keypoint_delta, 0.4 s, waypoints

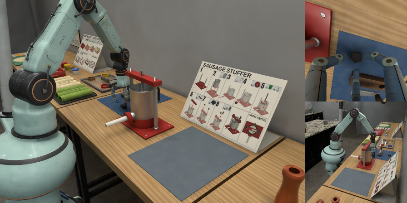R -172 515 1219, 0 100 0, -39 0 92, 49, tips 0 -33 146, 28 16 146, -28 16 146. Base. Camera 566, -1 40 92, 100 3 0

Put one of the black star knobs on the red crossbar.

R501525502502500495499500504t500499501i501500501m499501501 B500500500
